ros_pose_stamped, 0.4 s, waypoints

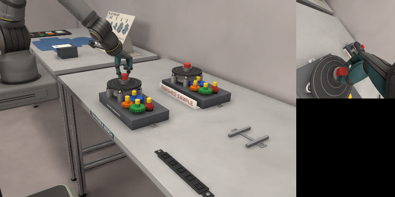R 412 -195 128, 0 0 -100, 98 21 0, 15, tips 12 18 105, 14 55 105, 5 38 58. Base. Camera -37 -1094 457, 48 78 -40, 85 -53 0
pose: {position: {x: 0.4115, y: -0.1949, z: 0.1282}, orientation: {x: -0.630, y: -0.776, z: -0.001, w: 0.001}}
gripper: {position: 0.0155}
thumb: {thumb_x: 0.0122, thumb_y: 0.0183, thumb_z: 0.1050}
index: {index_x: 0.0137, index_y: 0.0552, index_z: 0.1049}
middle: {middle_x: 0.0054, middle_y: 0.0376, middle_z: 0.0577}
base: {forward: 0.0000, left: 0.0000, turn_left: 0.000}

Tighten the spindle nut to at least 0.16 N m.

pose: {position: {x: 0.4114, y: -0.1943, z: 0.1283}, orientation: {x: -0.629, y: -0.777, z: -0.001, w: 0.000}}
gripper: {position: 0.0217}
thumb: {thumb_x: 0.0084, thumb_y: 0.0151, thumb_z: 0.1050}
index: {index_x: 0.0167, index_y: 0.0608, index_z: 0.1058}
middle: {middle_x: 0.0054, middle_y: 0.0376, middle_z: 0.0570}
base: {forward: -0.0006, left: 0.0000, turn_left: 0.000}
